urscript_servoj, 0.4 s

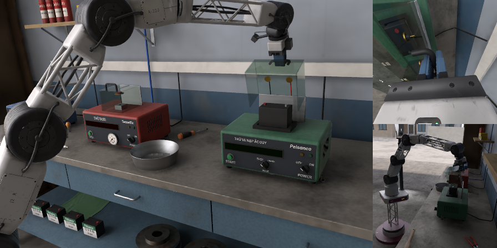R joints -17 31 2 64 10 65 60, 1049 344 1265, 25 24 -94, 68 65 34, 10. Camera 400 -825 1466, 20 93 -32, 97 -24 -7
servoj([-0.2959, 0.5465, 0.0325, 1.1115, 0.1720, 1.1423, 1.0520])
rq_move(228)

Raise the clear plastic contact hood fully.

servoj([-0.3113, 0.6266, 0.0040, 1.0092, 0.1266, 1.2735, 1.0717])
rq_move(235)
